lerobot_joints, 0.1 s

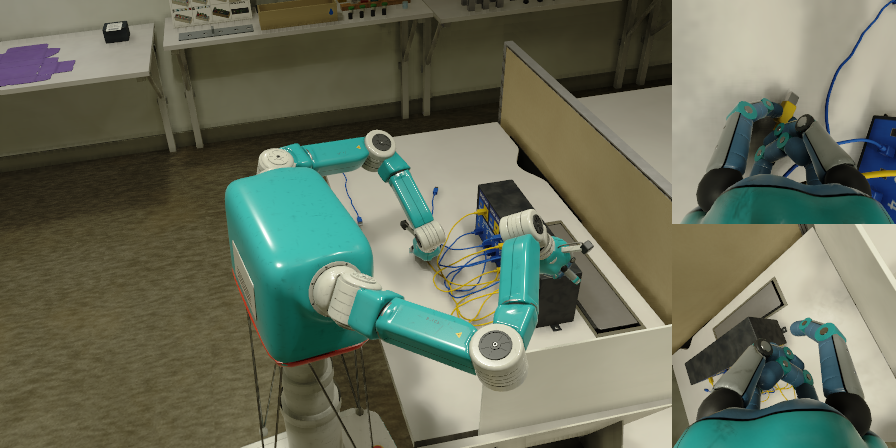R joints 65 78 -38 118 -111 82 53, 531 -334 1023, 64 0 -77, -77 0 -64, 0, tips 0 18 95, 18 0 123, 0 -16 67, -18 0 123. L joints 85 29 -104 94 -115 95 157, 463 211 723, 24 60 -77, 29 71 64, 0, tips 0 -18 95, 11 0 120, 0 16 67, -11 0 120. Torso joints 354. Base. Camera -305 -1257 2014, 26 77 -58, 93 -36 -7
{"right_j1.pos": 65.5, "right_j2.pos": 78.1, "right_j3.pos": -37.9, "right_j4.pos": 117.5, "right_j5.pos": -111.3, "right_j6.pos": 82.5, "right_j7.pos": 53.2, "right_grip.pos": 0, "right_thumb_x.pos": 0.0, "right_thumb_y.pos": 18.0, "right_thumb_z.pos": 95.4, "right_index_x.pos": 18.5, "right_index_y.pos": 0.0, "right_index_z.pos": 123.3, "right_middle_x.pos": 0.0, "right_middle_y.pos": -16.0, "right_middle_z.pos": 66.9, "right_ring_x.pos": -18.2, "right_ring_y.pos": 0.0, "right_ring_z.pos": 123.4, "left_j1.pos": 84.8, "left_j2.pos": 28.9, "left_j3.pos": -104.0, "left_j4.pos": 94.0, "left_j5.pos": -115.3, "left_j6.pos": 94.6, "left_j7.pos": 157.4, "left_grip.pos": 0, "left_thumb_x.pos": 0.0, "left_thumb_y.pos": -18.0, "left_thumb_z.pos": 95.5, "left_index_x.pos": 11.2, "left_index_y.pos": 0.0, "left_index_z.pos": 120.2, "left_middle_x.pos": 0.0, "left_middle_y.pos": 16.2, "left_middle_z.pos": 66.8, "left_ring_x.pos": -10.9, "left_ring_y.pos": 0.0, "left_ring_z.pos": 120.1, "t1.pos": 354.0, "forward.pos": 0.0, "left.pos": 0.0, "turn_left.pos": 0.0}

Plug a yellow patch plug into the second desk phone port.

{"right_j1.pos": 65.4, "right_j2.pos": 78.2, "right_j3.pos": -37.9, "right_j4.pos": 117.5, "right_j5.pos": -111.2, "right_j6.pos": 82.4, "right_j7.pos": 53.2, "right_grip.pos": 0, "right_thumb_x.pos": 0.0, "right_thumb_y.pos": 23.8, "right_thumb_z.pos": 85.5, "right_index_x.pos": 18.3, "right_index_y.pos": 0.0, "right_index_z.pos": 123.3, "right_middle_x.pos": 0.0, "right_middle_y.pos": -16.0, "right_middle_z.pos": 75.6, "right_ring_x.pos": -18.1, "right_ring_y.pos": 0.0, "right_ring_z.pos": 123.5, "left_j1.pos": 85.5, "left_j2.pos": 29.5, "left_j3.pos": -103.6, "left_j4.pos": 94.8, "left_j5.pos": -114.7, "left_j6.pos": 95.1, "left_j7.pos": 157.2, "left_grip.pos": 0, "left_thumb_x.pos": 0.0, "left_thumb_y.pos": -23.3, "left_thumb_z.pos": 85.1, "left_index_x.pos": -2.1, "left_index_y.pos": 0.0, "left_index_z.pos": 112.6, "left_middle_x.pos": 0.0, "left_middle_y.pos": 16.2, "left_middle_z.pos": 75.3, "left_ring_x.pos": 2.2, "left_ring_y.pos": 0.0, "left_ring_z.pos": 112.6, "t1.pos": 354.0, "forward.pos": 0.0, "left.pos": 0.0, "turn_left.pos": 0.0}
